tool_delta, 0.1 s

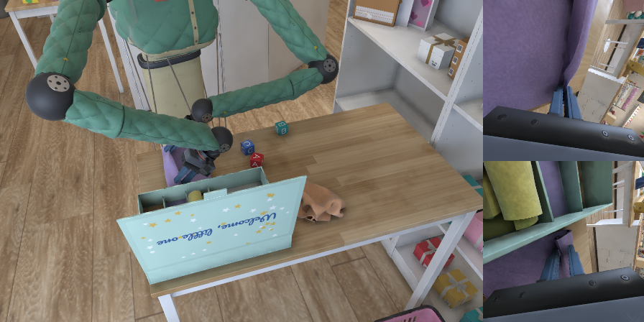R -250 930 901, -70 69 -20, -66 -72 -19, 18. L -317 938 1077, -70 69 -20, -66 -73 -18, 5. Base. Camera 962, -3 68 73, 100 4 0

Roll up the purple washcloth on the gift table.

R500495493504500500500 L500500500500500500499 B500500500
